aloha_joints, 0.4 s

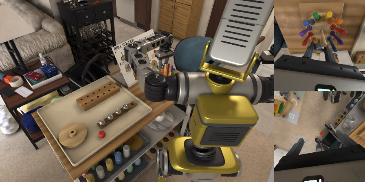R joints 45 85 -20 126 -77 113 -139, 298 -358 294, 0 0 -100, 0 100 0, 110. L joints 87 24 -90 69 -92 88 -105, 546 136 162, 0 0 -100, -50 87 0, 35. Torso joints 393. Base. Camera -483 281 858, 74 2 -67, 3 -100 0
[1.514, 0.421, -1.567, 1.210, -1.614, 1.534, -1.832, 0.32, 0.793, 1.483, -0.348, 2.199, -1.348, 1.966, -2.420, 1.00, 0.393, 0.000, 0.000, 0.000]

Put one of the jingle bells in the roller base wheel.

[1.496, 0.419, -1.574, 1.206, -1.625, 1.515, -1.834, 0.28, 0.793, 1.484, -0.348, 2.199, -1.348, 1.966, -2.420, 1.00, 0.393, 0.000, 0.000, 0.000]
